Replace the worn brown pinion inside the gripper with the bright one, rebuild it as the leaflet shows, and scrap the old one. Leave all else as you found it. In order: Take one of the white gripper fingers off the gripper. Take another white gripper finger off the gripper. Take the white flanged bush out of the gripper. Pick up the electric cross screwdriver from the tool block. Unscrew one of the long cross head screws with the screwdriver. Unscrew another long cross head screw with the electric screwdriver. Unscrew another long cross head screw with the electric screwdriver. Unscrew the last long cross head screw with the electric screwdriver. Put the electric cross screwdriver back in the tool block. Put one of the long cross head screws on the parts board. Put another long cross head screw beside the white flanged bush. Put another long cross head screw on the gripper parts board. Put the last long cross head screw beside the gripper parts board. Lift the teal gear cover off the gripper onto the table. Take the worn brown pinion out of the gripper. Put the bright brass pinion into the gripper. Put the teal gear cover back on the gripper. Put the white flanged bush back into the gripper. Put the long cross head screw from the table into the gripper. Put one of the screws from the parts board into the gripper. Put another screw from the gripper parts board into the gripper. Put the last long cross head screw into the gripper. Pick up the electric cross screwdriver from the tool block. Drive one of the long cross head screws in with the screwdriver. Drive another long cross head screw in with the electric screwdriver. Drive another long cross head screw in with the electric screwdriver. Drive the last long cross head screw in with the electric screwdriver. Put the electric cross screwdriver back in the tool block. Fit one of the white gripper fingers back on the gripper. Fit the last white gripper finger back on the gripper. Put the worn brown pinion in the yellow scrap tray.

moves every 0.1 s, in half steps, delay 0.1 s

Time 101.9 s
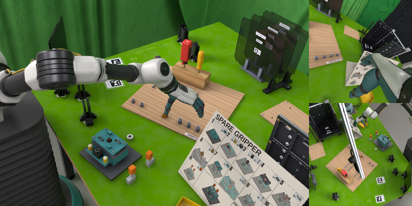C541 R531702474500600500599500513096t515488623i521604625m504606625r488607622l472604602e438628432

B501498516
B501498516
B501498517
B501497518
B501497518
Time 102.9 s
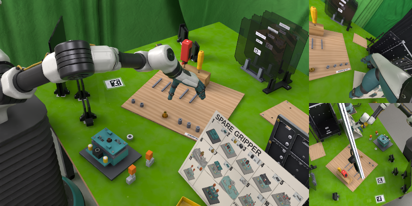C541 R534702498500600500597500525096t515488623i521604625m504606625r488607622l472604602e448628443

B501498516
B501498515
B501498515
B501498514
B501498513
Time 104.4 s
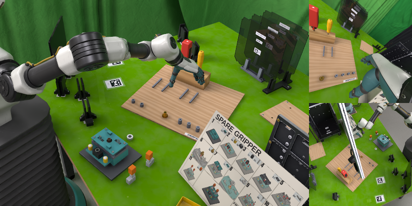C541 R536702517500600500593500536096t515488623i521604625m504606625r488607622l472604602e456628454

hold
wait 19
E495499
E476496
E445491
E411486
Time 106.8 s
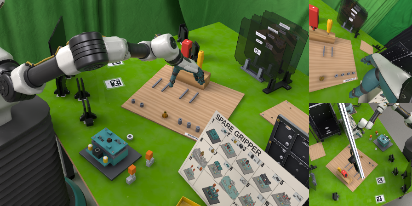C541 R536702517500600500593500536096t515488623i521604625m504606625r488607622l472604602e456628454

E384482
E369480
E369480
E382482
E409486
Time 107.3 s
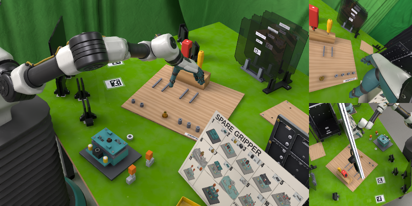C541 R536702517500600500593500536096t515488623i521604625m504606625r488607622l472604602e456628454

E445491
hold
hold
hold
hold
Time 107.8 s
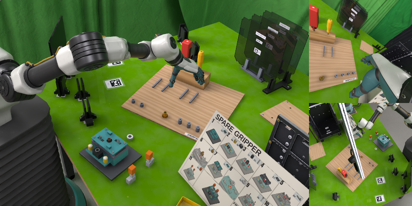C541 R536702517500600500593500536096t515488623i521604625m504606625r488607622l472604602e456628454

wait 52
R496494500
Re500510498
R496494498e498518496
R496496498e496524496
Re494524497
Re494526499
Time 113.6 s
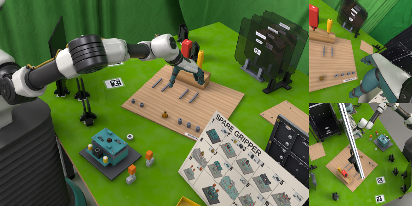C541 R536702517500600500593500536096t515488623i521604625m504606625r488607622l472604602e455631454

R496492500e494530499
Re492532499
Re492534501
Re492532501
Re494532503
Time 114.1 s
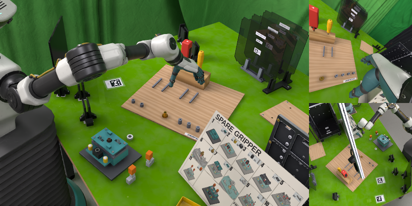C541 R536702517500600500593500536096t515488623i521604625m504606625r488607622l472604602e453638453

R496496498e494530505
Re497528506
Re499522506
R498496500e499518506
R498498500e501514506
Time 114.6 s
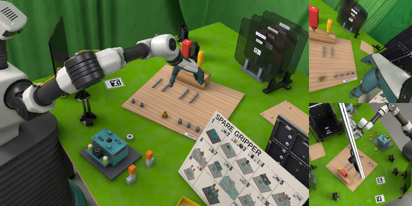C541 R536702517500600500593500536096t515488623i521604625m504606625r488607622l472604602e451645454

hold
hold
R496496498
hold
hold
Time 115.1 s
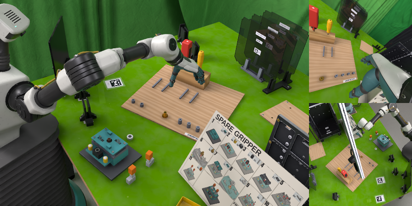C541 R536702517500600500593500536096t515488623i521604625m504606625r488607622l472604602e450646454

hold
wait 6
B500499503
B500495514
B501489529
B502483544
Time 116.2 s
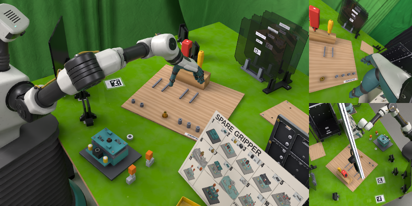C541 R535702519500600500593500537096t515488623i521604625m504606625r488607622l472604602e452646455

B503479556
B503476565
B503474569
B503474569
B503476564
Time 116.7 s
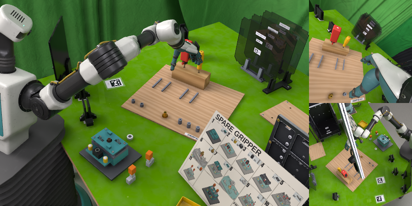C541 R536702553500600500583500556096t515488623i521604625m504606625r488607622l472604602e468646473

B503480555
B502485543
B501490528
B500495512
hold
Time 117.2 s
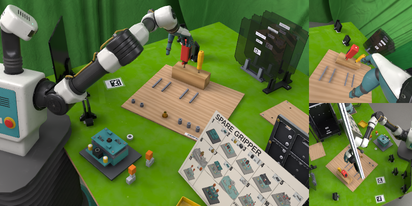C541 R531702581500600499571500570096t515488623i521604625m504606625r488607622l472604602e478646490

hold
hold
hold
hold
hold
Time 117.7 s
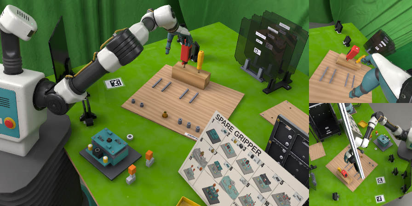C541 R531702581500600500571500571096t515488623i521604625m504606625r488607622l472604602e478646490

R496496499
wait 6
R499494496
R504488493501500498500
R513480487503500497500
R522472480504500493500
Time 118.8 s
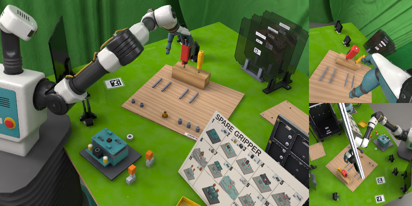C541 R531701581500600500571500571096t515488623i521604625m504606625r488607622l472604602e478646489

R531466470507502492500
R540460463507502492500
R546456456508502490500
R553452448508504488500
R558452439508506488500
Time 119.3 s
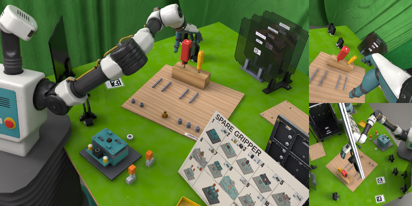C541 R541693574507600506571491570096t515488623i521604625m504606625r488607622l472604602e482652481

R564454429509508486500
R568460424509508486500
R570468418508510488500
R571476414508510490500
R567488413508512490500
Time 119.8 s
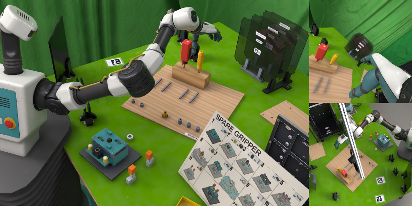C541 R559683557518597513574478563096t515488623i521604625m504606625r488607622l472604602e489665469

R567500415507514492500
R563514420506514496500
R556528428503512499500
R550540439502512501500
R541548455501512503500
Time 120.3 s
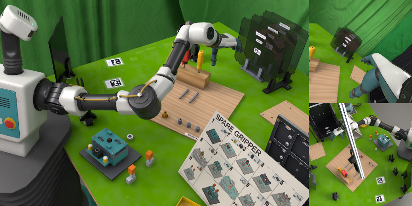C541 R577685537525595517579470553096t515488623i521604625m504606625r488607622l472604602e496687466

R533554471500510506500e519582551
R522558491497506509500e514566558
R511556504497504509500e511556567
R501554522496500511500e509554581
R492548537494498513500e504542588
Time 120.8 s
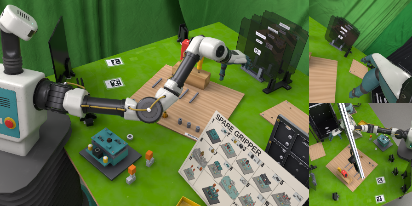C541 R586699531520597515584475548096t515488623i521604625m504606625r488607622l472604602e500706479

R483536549494496513500e499526592
R475526557492494512500
R468516563492492510500
R465504566493490508500
R461494567493488508500
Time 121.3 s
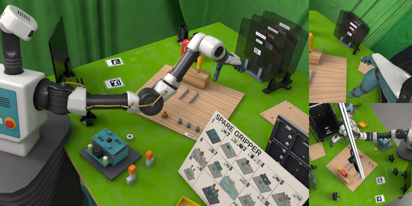C541 R582709544509599510584487553096t515488623i521604625m504606625r488607622l472604602e499713502

R458486564491488508500
R455478559492488506500
R457476553492488504500
R459474545494490504500
R464474539495492503500
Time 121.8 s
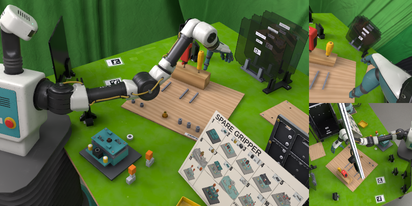C541 R572706560502600504579496562096t515488623i521604625m504606625r488607622l472604602e495709520

R468474532496492501500
R473478523496494501500
R480482516497496501500
R487488508
R493494502500498500500
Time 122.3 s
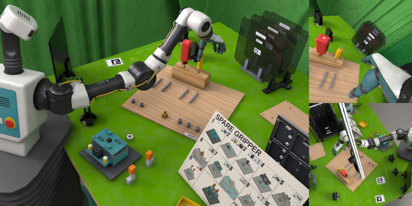C541 R565701567500600500575500566096t515488623i521604625m504606625r488607622l472604602e491703529

hold
hold
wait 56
B500500502
B500500512
B501500529
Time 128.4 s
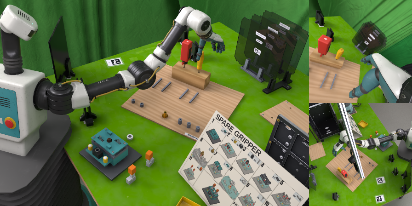C541 R564701568500600500574500567096t515488623i521604625m504606625r488607622l472604602e491703530

B501499546
B501499556
B501499558
R495494496 B501499552
B501500538
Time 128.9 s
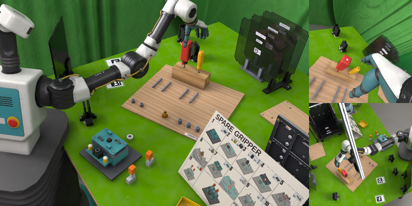C541 R548701600500600500562500578096t515488623i521604625m504606625r488607622l472604602e482703549

R501496494 B500500499
hold
R496498500
hold
hold
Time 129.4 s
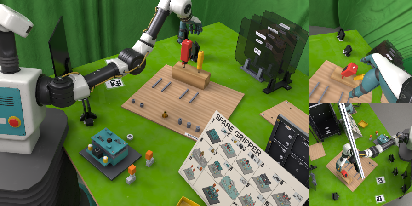C541 R544701605500600500560500580096t516488623i521604625m504606625r488607621l472604602e480703553

hold
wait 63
R500498507500498500500t499506502i500497501m500496500r500496500l500498501
R504502516500496500500t499511502i500488501m500488500r500488500l500491505
R507506527500494500500m500488500r500488500
R509508533501492498500i500491499m500489500r500489500
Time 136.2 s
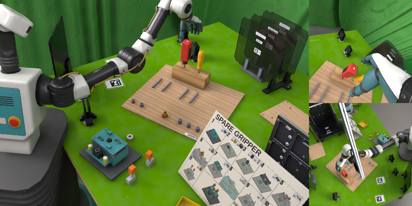C541 R545701607500600500558500581092t515493624i521599626m504601625r488602622l472601604e479701554

R505516528501492498500t500503500i500499499m500495500r500495500l501497501
R501526519t500503500i500499500m500497500r500497500l501497501
R499534506t500503500
R500538500t501500500
R499540495t500506500i500496500m500498500
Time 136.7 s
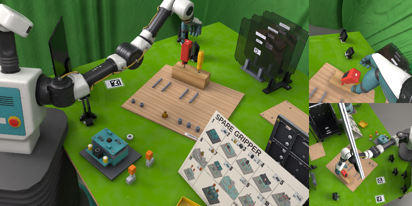C541 R547707613500600500555500584075t515501625i521591626m504591625r488591622l473591609e478699556

R496540495t500502500i501500500m500499500
R496532495t500509500i500496500m500497500
R498522496t500499500i500502500m500501500
R497510498
hold
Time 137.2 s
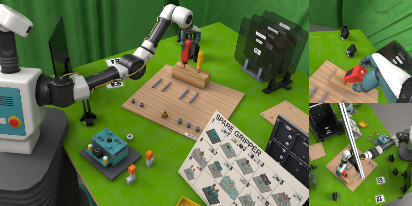C541 R547717613500600500555500584066t515508625i521588626m504589625r488591622l473590609e480710552

hold
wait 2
R501496498 B499501500
R504496500 B497503500
R502494501 B497504500
R498492499
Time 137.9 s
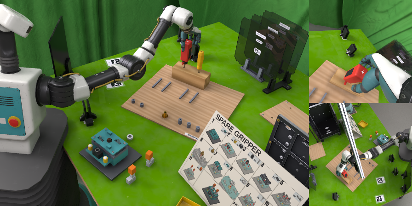C541 R547718613500600500555500584072t515504625i521590626m504591625r488591622l473590609e480710552

hold
hold
hold
hold
hold
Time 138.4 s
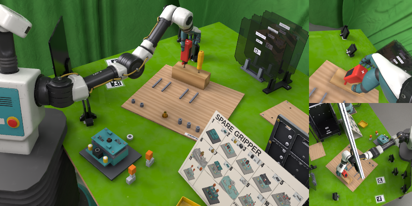C541 R547718613500600500555500584072t515504625i521590626m504591625r488591622l473590609e479708552

R495496497
hold
hold
R495500497t500502500i500498500m500496500r500496500l499498501
R495504497t500503500i500497500m500495500r500495500l499495501
R496510495i500497500m500495500r500495500
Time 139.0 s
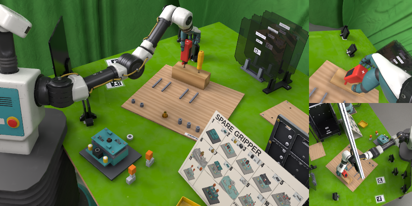C541 R547718613500600500555500584070t515505625i521589626m504589625r488589622l473589609e479709552

R495514497t500503500i500497500m500496500r500496500
R495514497t500503500i500496500
R494512499500498500500
R495508497t500499500i500501500
R495506497t500505500i500498500m500498500
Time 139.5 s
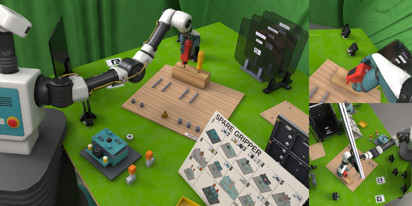C541 R546722613500600500554500584061t515509625i521584626m504584625r488584622l472585610e479713551

Rt500502500i500499500m499500500
R497498498t500505500i500497500m500499500
Rt500499500i500499500m500501500
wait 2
Rt500504500i500496500m500495500r500495500l500497499
Rt500503500
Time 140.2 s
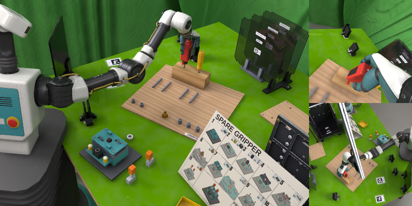C541 R546723613500600500554500584058t515510625i521583626m504584625r488584622l472585610e480714550

Rt500504500i500496500m500495500r500495500l500497500
Rt500504500i500495500m500495500r500495500l500494500
Ri500495500m500495500r500495500
Rt500504500i500494500m500495500r500495500
Rt500505500i500494500m500495500r500495500l500495500
